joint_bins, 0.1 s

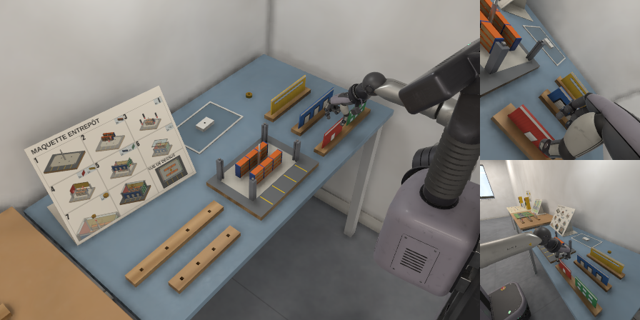R joints 139 106 41 96 -104 -53 5, 436 -484 846, 1 1 -100, 99 -14 0, 24, tips 13 14 104, 13 65 105, 5 36 62, -9 34 55. Torso joints 715. Base. Camera 38 682 1809, 40 -60 -69, -84 -55 -1

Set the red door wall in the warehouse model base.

128 128 128 128 128 128 128 75 128 128 128 128 128 128 128 128 128 128 128 128 128 128 128 128
